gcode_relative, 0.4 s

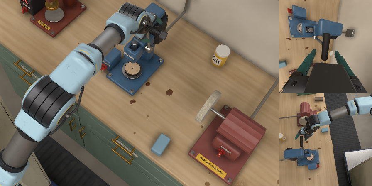R 889 -158 1237, 56 0 -83, 83 0 56, 66. Camera 192 -556 2298, 40 24 -89, 62 -79 6

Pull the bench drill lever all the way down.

G91 G1 X-29.2 Y0.2 Z41.9 A0.0 B-0.1 C0.5 S79.5
